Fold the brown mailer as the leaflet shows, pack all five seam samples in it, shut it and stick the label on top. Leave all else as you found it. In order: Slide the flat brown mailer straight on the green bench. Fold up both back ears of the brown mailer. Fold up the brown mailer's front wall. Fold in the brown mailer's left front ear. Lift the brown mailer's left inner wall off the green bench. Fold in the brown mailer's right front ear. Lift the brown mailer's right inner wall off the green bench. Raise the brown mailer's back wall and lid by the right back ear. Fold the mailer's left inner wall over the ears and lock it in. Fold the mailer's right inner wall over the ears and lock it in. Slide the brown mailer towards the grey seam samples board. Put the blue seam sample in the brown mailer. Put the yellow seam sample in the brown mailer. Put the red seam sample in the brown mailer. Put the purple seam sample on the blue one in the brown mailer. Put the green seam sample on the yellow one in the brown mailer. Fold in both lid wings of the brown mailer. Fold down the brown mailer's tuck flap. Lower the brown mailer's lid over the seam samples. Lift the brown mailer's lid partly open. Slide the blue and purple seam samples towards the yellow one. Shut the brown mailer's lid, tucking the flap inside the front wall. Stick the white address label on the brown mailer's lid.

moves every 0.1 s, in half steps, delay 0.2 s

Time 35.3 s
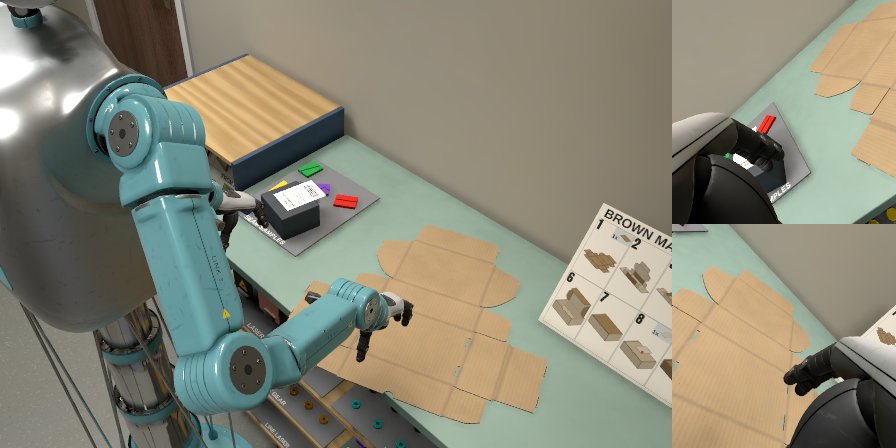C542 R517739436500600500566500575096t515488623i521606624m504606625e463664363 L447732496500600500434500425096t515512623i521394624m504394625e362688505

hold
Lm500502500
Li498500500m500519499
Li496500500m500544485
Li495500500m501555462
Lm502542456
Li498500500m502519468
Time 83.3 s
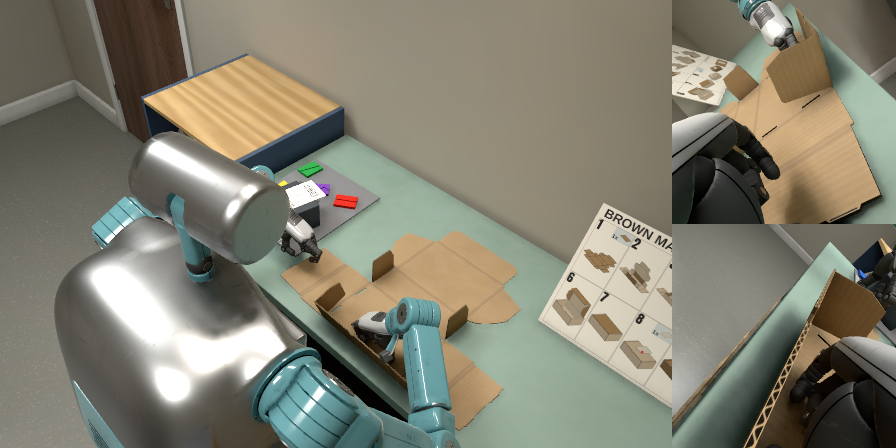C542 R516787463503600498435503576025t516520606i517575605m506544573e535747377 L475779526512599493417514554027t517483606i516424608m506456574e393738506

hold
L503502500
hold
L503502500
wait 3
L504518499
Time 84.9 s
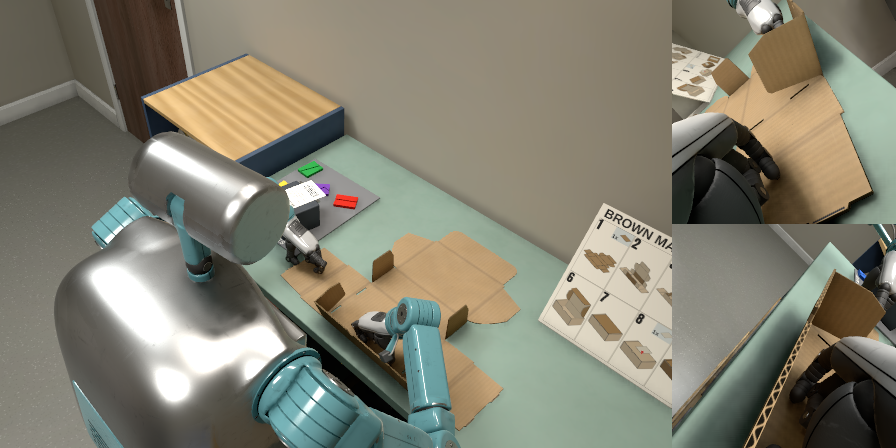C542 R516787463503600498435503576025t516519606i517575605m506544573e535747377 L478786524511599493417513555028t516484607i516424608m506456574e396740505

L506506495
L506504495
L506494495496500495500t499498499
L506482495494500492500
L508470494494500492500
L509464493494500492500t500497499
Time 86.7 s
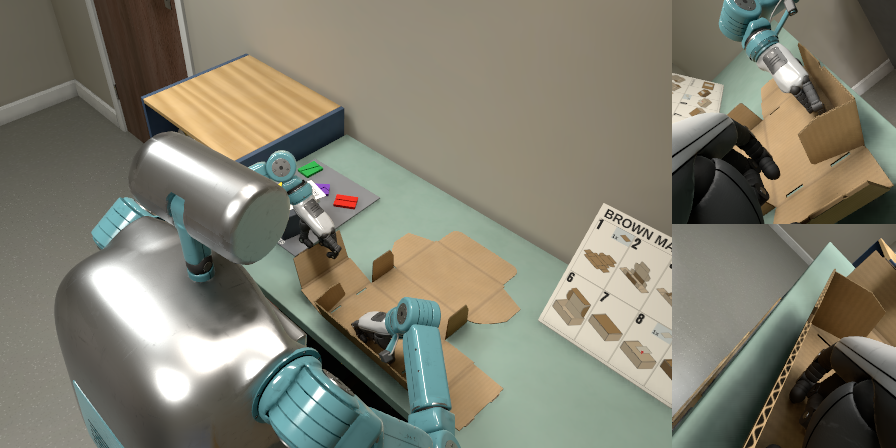C542 R516787463503600498435503576025t516519606i517575605m506544573e535747377 L488761512502600499424502565027t517482606i516424608m506456574e406734512

L531504478525504529500t499500500
L526506477523502526500
L517506486515500516500
hold
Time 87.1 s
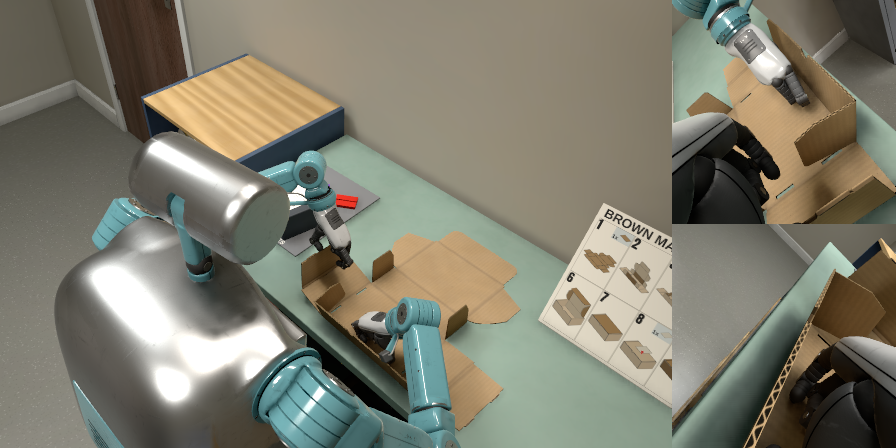C542 R516787463503600498435503576025t516520606i517575605m506544573e535747377 L493761507482597517428475565028t517483607i516424608m506456574e420730513

L503502500
Lt499499500
L501502504498500497500
L493508526489500489500
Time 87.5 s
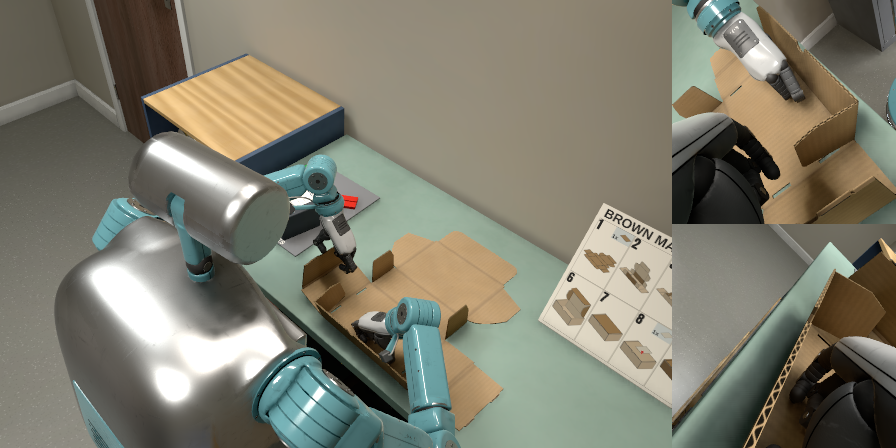C542 R516787463503600498435503576025t516520606i517575605m506544573e535747377 L493761507480596519429472564028t516483607i516424608m506456574e421730513

L483516549481500479500
L474526558477500474500
L470532556476500476500
L467542552478500479500t499500499
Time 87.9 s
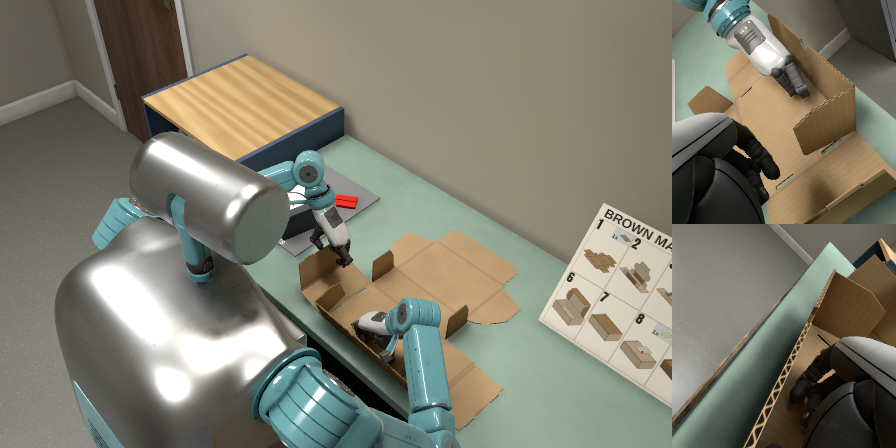C542 R516787463503600498435503576025t516520606i517575605m506544573e535747377 L490764515493599508426489567027t516483607i516424608m506456574e412732513

R504524492 L464544548482500481500
R504496492 L466514537489500486500
R504462492 L471472525495500494500
R503424495t500498500m500500502 L489434499500500500500t501500500
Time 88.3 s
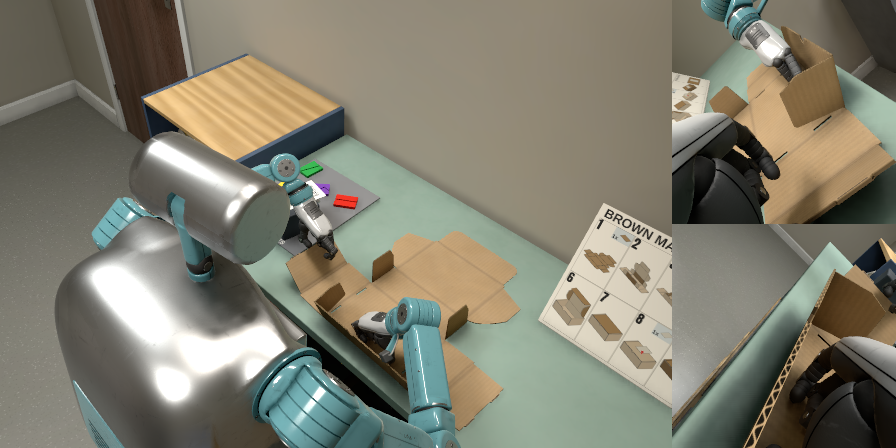C542 R516786462503600497435504576026t516519606i516576606m506544573e535747377 L483771524507600494426509567027t515482606i516424608m506456574e403734512

R503406490500502500500t500499500 L507418477502500503500
R512428463501510502500 L521430456504500505500
R522458434501518502500 L530450438
R528480409501522502500 L536466423
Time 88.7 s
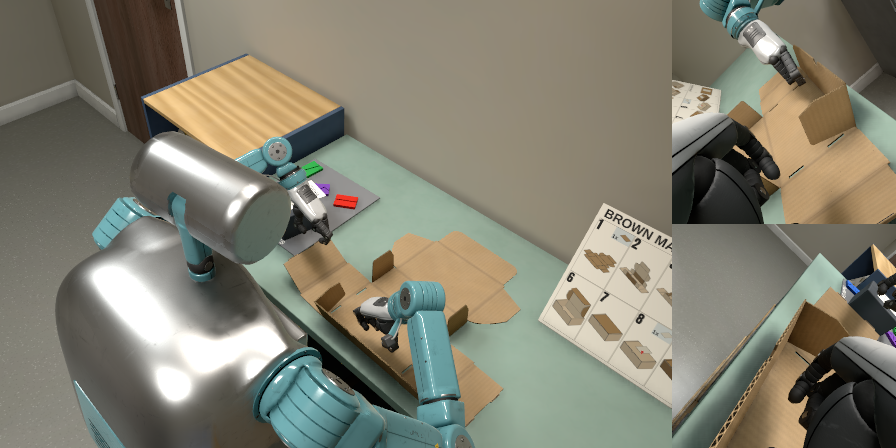C542 R518770458503600497437504578028t516518606i516577608m506544574e540743376 L483756520506600496426507567027t516482606i516424608m506456574e403730514

R531492400501526502500 L539476416
R533498396501526502500 L537484415
R533498396501526502500 L539488416500500500500
R534498394500528503500e488456367 L540500418501502502500
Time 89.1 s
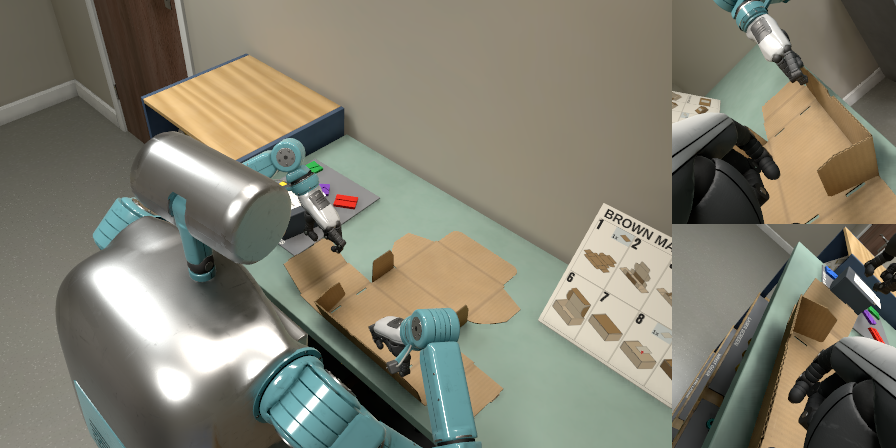C542 R524767438501600498453502588028t516518606i516577608m506544574e542741351 L491750503505600496426507567027t516482606i516424608m506456574e409732513

R530496403500526503500 L538518419504504505500
R519498440500514500500 L536542423505504506500
R507500479500504500500 L536558429506504508500
L532568437506506508500e537532463
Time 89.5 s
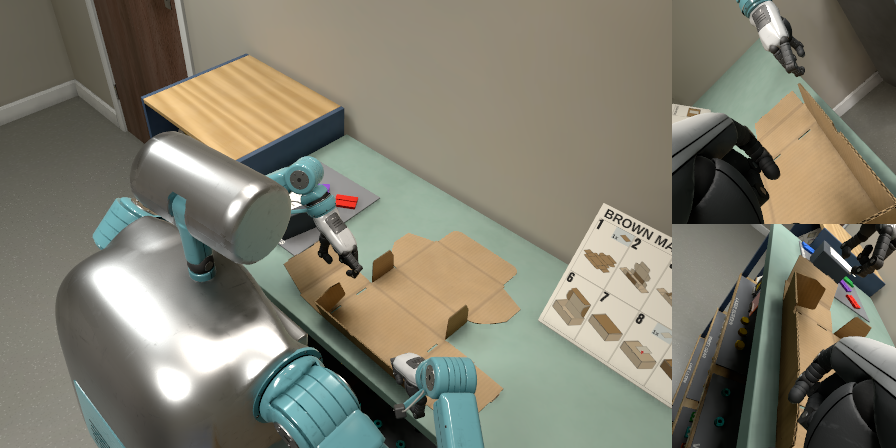C542 R530766418500600499468501595028t516518606i516577608m506544574e540730327 L499753485502600499427502569027t516482606i516424608m506456574e419735509

L526572446507506505500
L517578464
L508582484
L502584496500500500500
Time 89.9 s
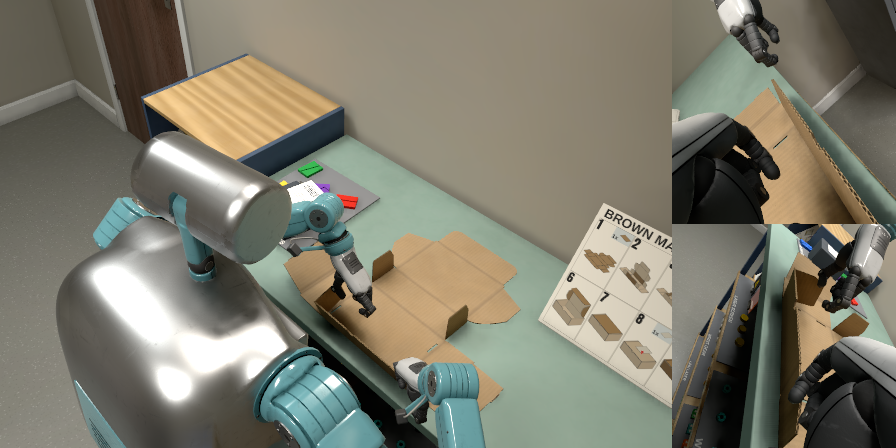C542 R530766418500600499468501595028t516518606i516577608m506544574e540730327 L505769474498600503430496571027t516482606i516424608m506456574e425741502

L500578500
L500558500
L500538500
L500528500
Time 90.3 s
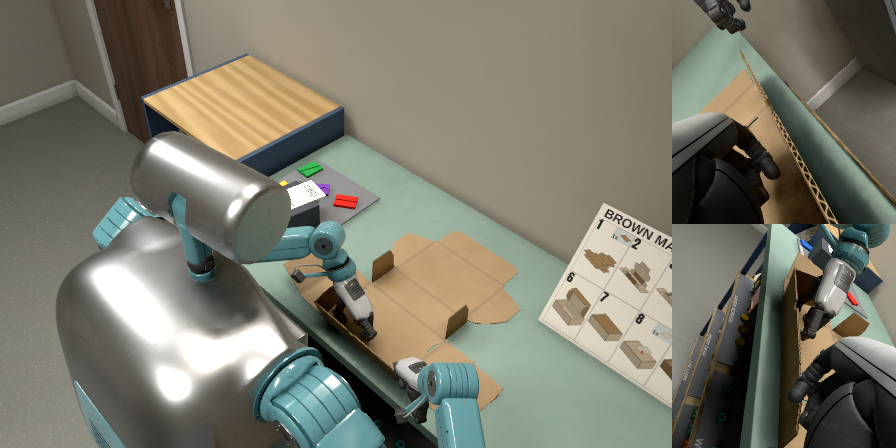C542 R530766418500600499468501595028t516518606i516577608m506544574e540730327 L505785474497600503430496571027t516482606i516424608m506456574e422746498

L498526501
R500502500 L497524502
Lt500501500i499498502
Li499498503
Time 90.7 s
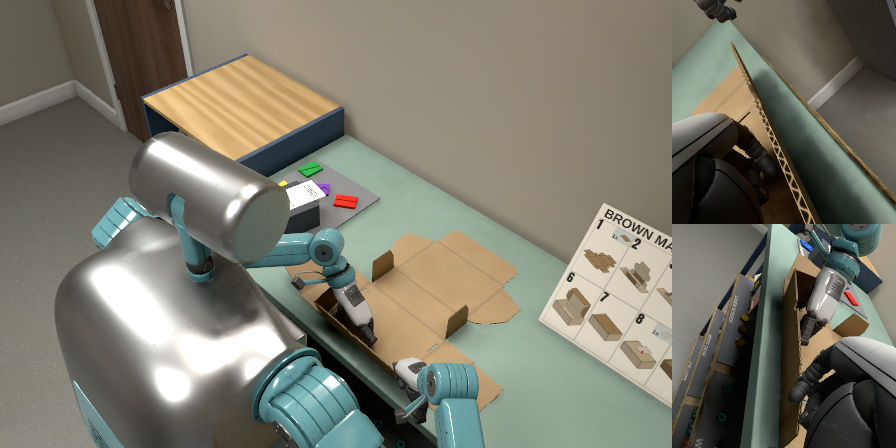C542 R530766418500600499468501595028t516518606i516577608m506544574e540730327 L506787473499600503430497571026t516482606i517425606m506456574e422746497

L497524502
Lt500501501
Li499497504
hold
R504500502
L497526502i499496504
Lt499501500
Li498495505
hold
R505514503500506500500 Li498494505
R508538507500518500500
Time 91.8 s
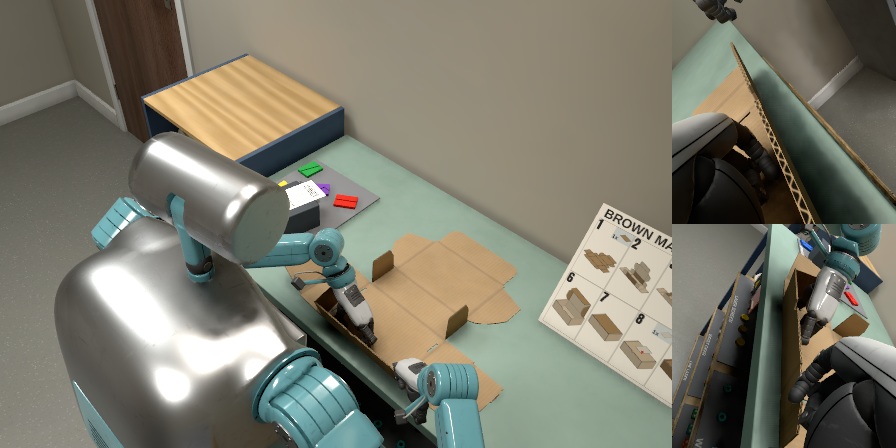C542 R530766418500600499468501595028t516518606i516577608m506544574e540730327 L506787473499600503430498571027t516483606i517425606m506456574e422746497

R513548513502526499500 Li498493505
R519536521502530499500 Li498492505
R527520527500534500500
R530508535500534500500 Li498491506
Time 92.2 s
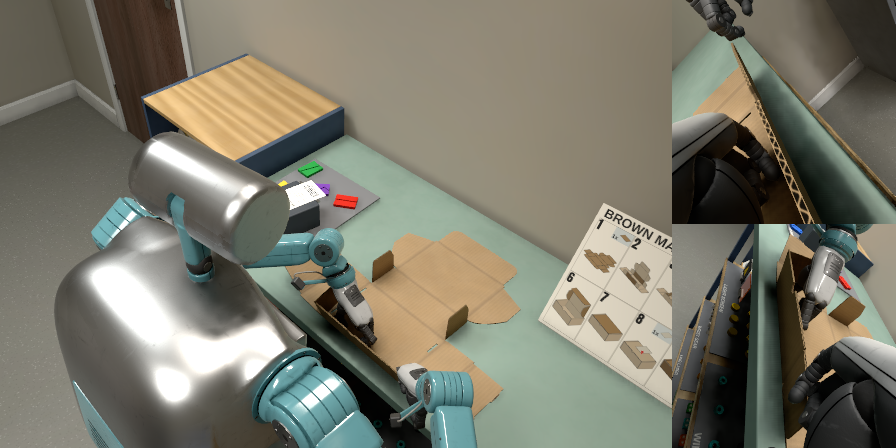C542 R532773420500600500482500598028t516518606i516577608m506544574e535735327 L506787473499600502430498571027t516483606i516426606m506456574e422746497

R528502539500534500500
R525500544500536500500 Li498490506
R516500546500536500500
R505502545500534500500 Li498489506
